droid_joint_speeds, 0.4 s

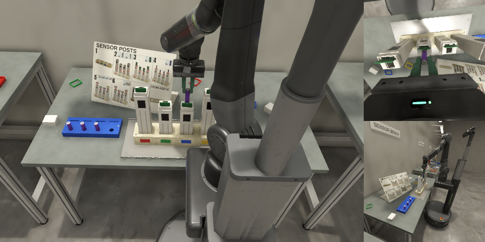R joints -35 17 114 0 50 35, 355 130 290, 0 0 -100, 0 100 0, 17. Torso joints 499. Base. Camera -431 152 926, 70 0 -72, 2 -100 2

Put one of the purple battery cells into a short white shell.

[0.00, 0.04, 0.03, 0.00, -0.07, 0.00, 0.92, 0.000, 0.000, 0.000, 0.000]
